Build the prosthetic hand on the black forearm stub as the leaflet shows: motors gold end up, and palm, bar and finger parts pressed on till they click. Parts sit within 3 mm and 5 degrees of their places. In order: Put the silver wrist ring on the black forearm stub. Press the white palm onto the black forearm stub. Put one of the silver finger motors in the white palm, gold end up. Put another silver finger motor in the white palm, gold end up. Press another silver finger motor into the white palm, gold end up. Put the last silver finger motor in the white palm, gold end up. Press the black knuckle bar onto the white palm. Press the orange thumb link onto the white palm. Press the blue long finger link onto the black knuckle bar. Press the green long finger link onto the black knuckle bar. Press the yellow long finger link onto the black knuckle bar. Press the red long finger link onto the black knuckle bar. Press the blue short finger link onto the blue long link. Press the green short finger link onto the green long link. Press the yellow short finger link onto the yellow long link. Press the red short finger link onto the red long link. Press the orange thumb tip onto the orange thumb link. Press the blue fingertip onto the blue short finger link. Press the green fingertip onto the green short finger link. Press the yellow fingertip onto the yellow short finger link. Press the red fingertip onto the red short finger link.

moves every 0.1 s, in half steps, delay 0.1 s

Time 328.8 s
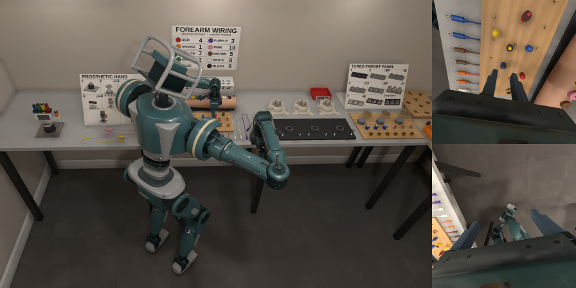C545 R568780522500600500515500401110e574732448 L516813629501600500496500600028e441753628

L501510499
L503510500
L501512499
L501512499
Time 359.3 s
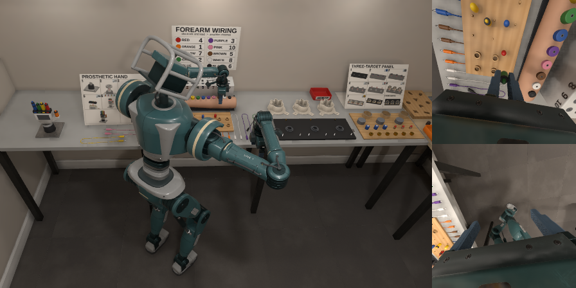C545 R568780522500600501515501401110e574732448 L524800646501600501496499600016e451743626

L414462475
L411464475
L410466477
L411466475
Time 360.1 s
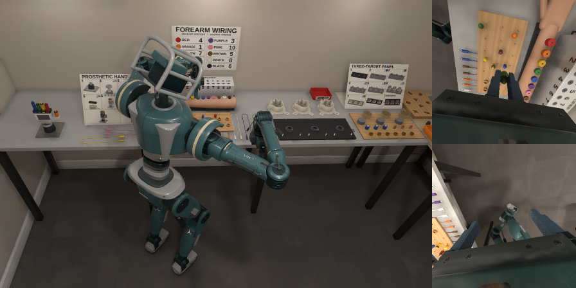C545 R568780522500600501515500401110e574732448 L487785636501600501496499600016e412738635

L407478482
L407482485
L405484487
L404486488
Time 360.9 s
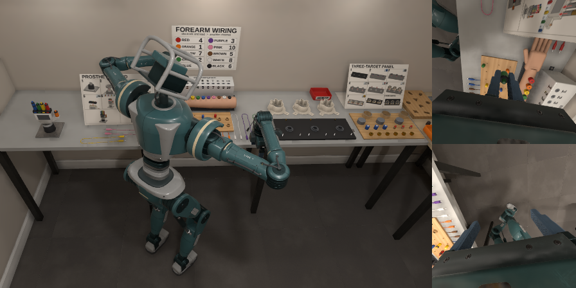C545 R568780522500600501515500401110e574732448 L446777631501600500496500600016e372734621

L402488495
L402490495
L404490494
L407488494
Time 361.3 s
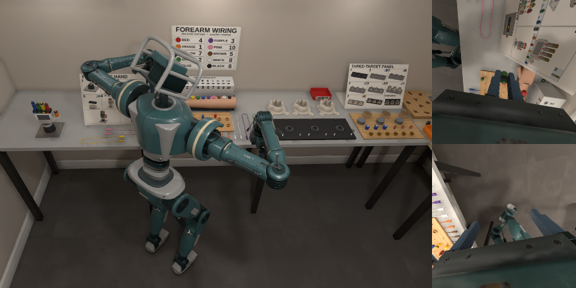C545 R568780522500600501515500401110e574732448 L425775630501600500496500600016e355731605

L407488497e454496413
L404488497
L402490495
L404492494e474500416
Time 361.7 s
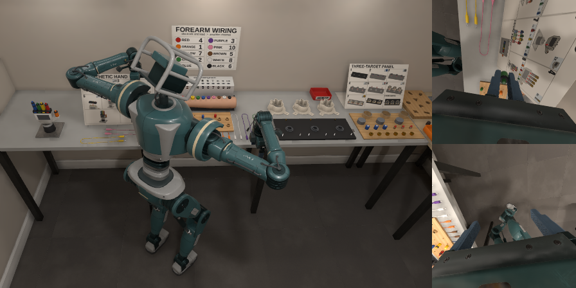C545 R568780522500600500515500401110e574733448 L404773628501600500496500600016e344730585

L404496491
L404498488
L404498485e492484421
L405496484
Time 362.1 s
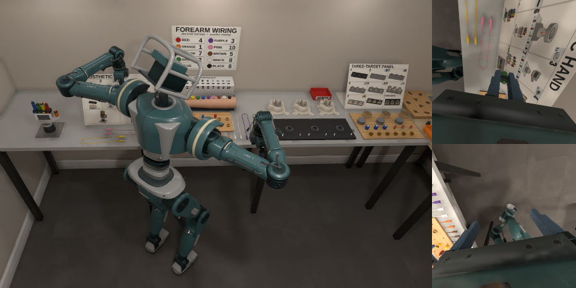C545 R568780522500600500515500401110e574731448 L384772627501600500496500600016e339730567

L407494482
L405496481500498500500
L405498478
L407496477
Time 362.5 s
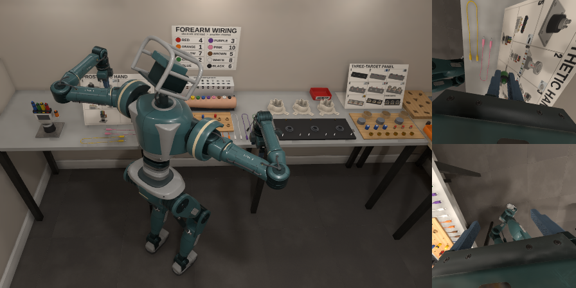C545 R568780522500600501515500401110e574732448 L363771623501600500495500600016e339727553

L408496475
L407500474499498501500
L407502474e504506473
L407500477501498501500
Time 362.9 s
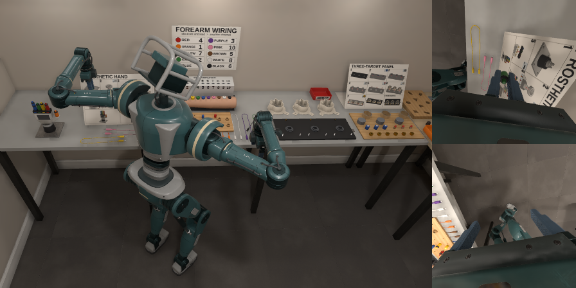C545 R568780522500600501515500401110e574732448 L343770618501600500495500600016e340727544

L408498478501498501500
L407498477
L407502477
L405504475e497502508
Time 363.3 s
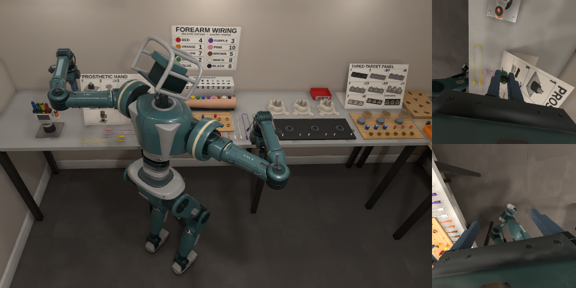C545 R568780522500600501515500401110e574732448 L323770613501600500493500600016e341727541

L405504475
L404504474
L405504473
L407504474
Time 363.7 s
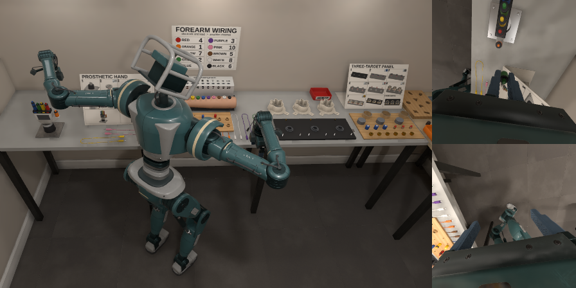C545 R568780522500600501515500401110e574732448 L303771607501600500493500600016e340727544

L408504475
L417502478
L431502481
L446502486
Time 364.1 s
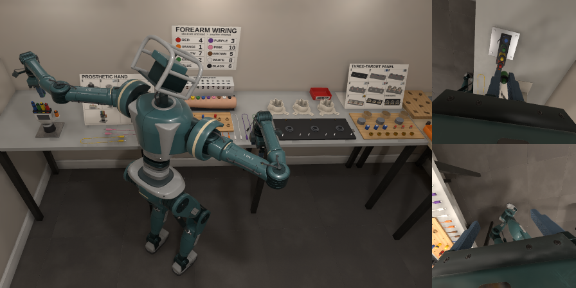C545 R568780522500600501515500401110e574732448 L284772602501600500493500600016e339725553

L463502491
L482500496
L494500500
hold
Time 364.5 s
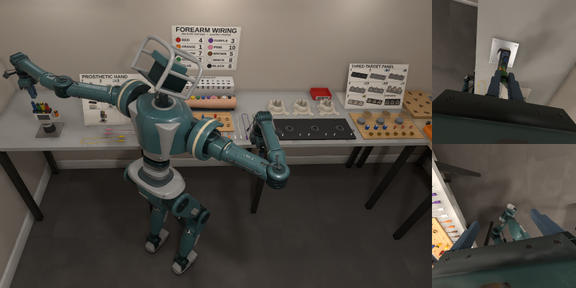C545 R568780522500600500515500401110e574732448 L275772599501600500493500600016e339725561

L501500501500498500500
hold
L500500500
hold
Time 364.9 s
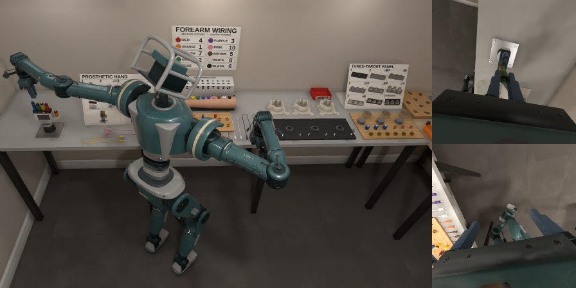C545 R568780522500600500515500401110e574732448 L275772599501600500493500600016e339725561

hold
L500504500
L500510500
L500516500
L500520500
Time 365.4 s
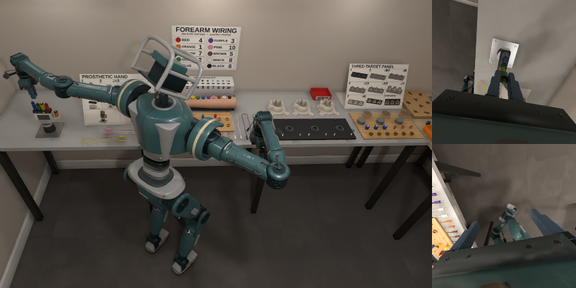C545 R568780522500600500515500401110e574732448 L275773599501600500493500600016e339725561

L499522499
L500520500
L500516500
L500512500
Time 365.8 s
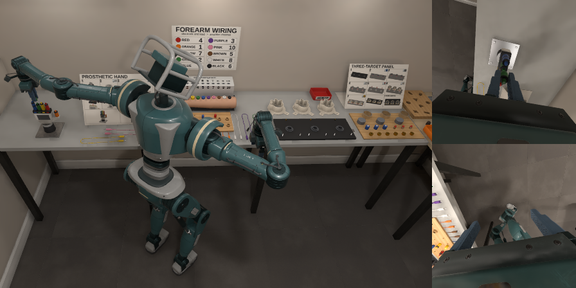C545 R568780522500600500515500401110e574732448 L275777599501600500493500600016e339727560

L500506500500498500500
hold
hold
L500500500
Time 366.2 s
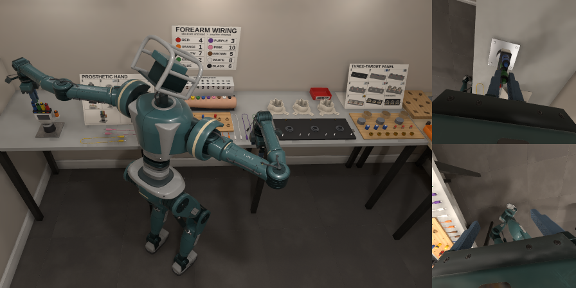C545 R568780522500600500515500401110e574732448 L275779599501600500492500600016e339728560

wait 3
L501502499
L501504499
L501504499
L500506500
L500506500
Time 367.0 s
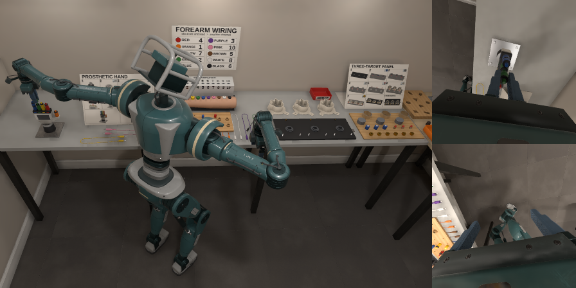C545 R568780522500600500515500401110e574732448 L275780599501600500492500600016e339729559

L501506501
L501506501
L500506500
L499508499e499512501
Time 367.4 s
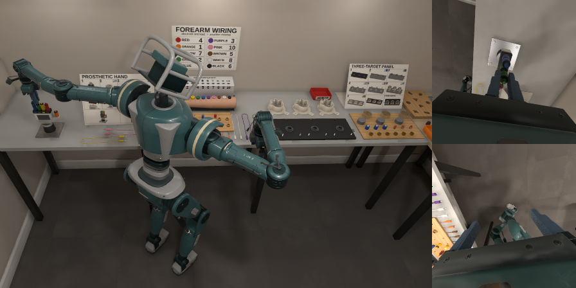C545 R568780522500600500515500401110e574732448 L276781599501600500492500600016e339729559

L497510500
L497512500
L500508500
L500506500
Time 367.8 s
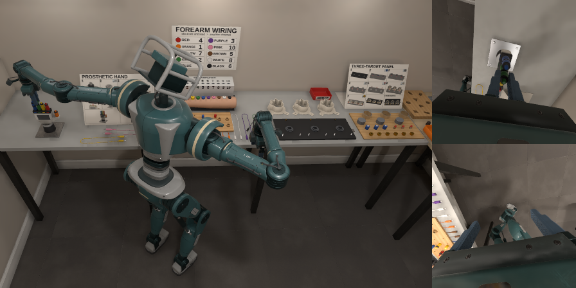C545 R567780522500600500515500401110e574732448 L275783599501600500492500600016e339731560

L500506500
L500508500
L500508500
L500500500
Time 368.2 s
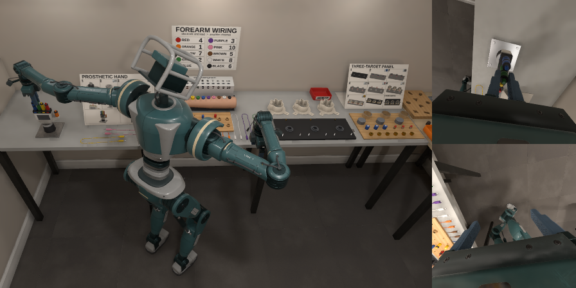C545 R568780522500600501515501401110e574732448 L275783599500600500492500600016e339731559

hold
hold
hold
hold
